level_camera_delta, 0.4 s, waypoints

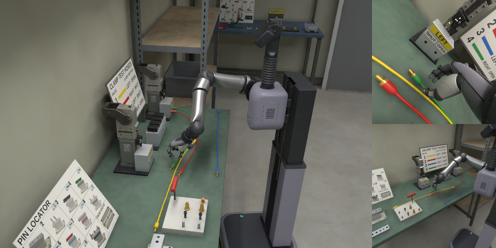R -42 995 1482, -2 100 0, -95 -2 32, 23, tips 12 21 104, 20 57 105, 5 57 106, -9 34 55. Base. Camera 1893, 0 48 88, 100 -1 0

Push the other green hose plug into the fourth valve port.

R498502500500499500501t500500500m500499500r500500500 B500500500
